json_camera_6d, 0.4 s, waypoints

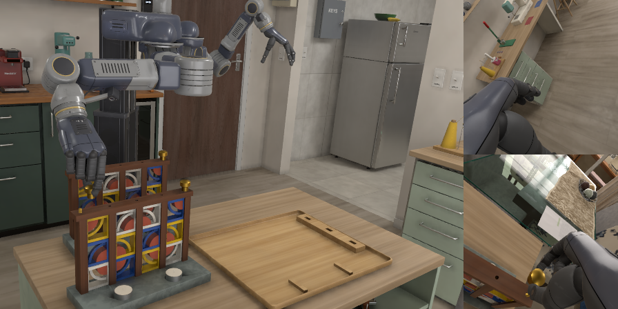R -281 64 919, -8 96 27, 63 26 -73, 10, tips 15 30 124, 15 66 125, 6 44 64, -10 41 57, -21 39 53. L 188 -384 1902, -8 96 28, -99 -10 6, 96, tips 15 12 123, 21 -106 124, 4 -106 125, -13 -107 122, -28 -104 102. Base. Camera 604, 7 -96 -28
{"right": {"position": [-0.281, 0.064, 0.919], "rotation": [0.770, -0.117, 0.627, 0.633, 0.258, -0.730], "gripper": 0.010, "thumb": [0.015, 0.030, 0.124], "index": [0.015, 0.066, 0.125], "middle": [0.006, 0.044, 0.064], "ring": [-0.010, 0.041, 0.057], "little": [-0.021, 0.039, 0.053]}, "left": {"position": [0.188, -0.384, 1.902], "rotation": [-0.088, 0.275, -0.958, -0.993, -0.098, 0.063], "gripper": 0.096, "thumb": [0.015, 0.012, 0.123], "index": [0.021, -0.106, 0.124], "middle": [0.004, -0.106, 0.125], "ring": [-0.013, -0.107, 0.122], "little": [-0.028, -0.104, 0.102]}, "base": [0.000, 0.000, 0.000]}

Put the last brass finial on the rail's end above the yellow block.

{"right": {"position": [-0.304, 0.076, 0.921], "rotation": [0.766, -0.118, 0.631, 0.638, 0.256, -0.726], "gripper": 0.000, "thumb": [0.015, 0.040, 0.121], "index": [0.016, 0.056, 0.123], "middle": [0.006, 0.044, 0.064], "ring": [-0.010, 0.041, 0.057], "little": [-0.021, 0.040, 0.054]}, "left": {"position": [0.188, -0.384, 1.902], "rotation": [-0.089, 0.277, -0.957, -0.993, -0.096, 0.064], "gripper": 0.096, "thumb": [0.015, 0.012, 0.123], "index": [0.021, -0.106, 0.124], "middle": [0.004, -0.106, 0.125], "ring": [-0.013, -0.107, 0.122], "little": [-0.028, -0.104, 0.102]}, "base": [0.000, 0.000, 0.001]}
